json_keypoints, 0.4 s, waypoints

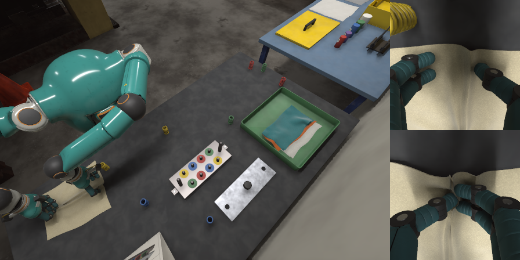R 330 -400 15, -2 0 -100, -100 4 2, 0, tips 0 -5 142, 12 7 144, -12 8 145. L 351 -217 18, -3 0 -100, 98 -20 -3, 47, tips 0 33 145, 12 -32 147, -12 -32 147. Base. Camera 804 18 777, -43 29 -86, 64 77 -5
{"right": {"points": [332.3, -399.8, 135.1, 340.1, -400.4, 14.9, 320.1, -399.6, 15.3], "thumb": [0.0, -5.5, 141.8], "index": [11.5, 6.9, 144.3], "middle": [-11.5, 8.0, 144.6]}, "left": {"points": [354.3, -217.9, 137.7, 383.7, -224.0, 16.8, 317.9, -210.8, 18.7], "thumb": [0.0, 32.5, 145.3], "index": [11.5, -31.7, 146.8], "middle": [-11.5, -31.6, 147.0]}, "base": [0.0, 0.0, 0.000]}

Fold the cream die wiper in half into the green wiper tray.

{"right": {"points": [333.2, -400.0, 132.6, 341.1, -400.4, 12.5, 321.1, -399.7, 12.8], "thumb": [0.0, 14.5, 129.4], "index": [11.5, -10.2, 136.0], "middle": [-11.5, -10.1, 136.0]}, "left": {"points": [354.8, -218.2, 131.7, 375.6, -222.4, 10.9, 325.9, -212.3, 12.6], "thumb": [0.0, 21.1, 143.0], "index": [11.5, -23.0, 144.8], "middle": [-11.5, -21.6, 145.0]}, "base": [0.0, 0.1, 0.000]}
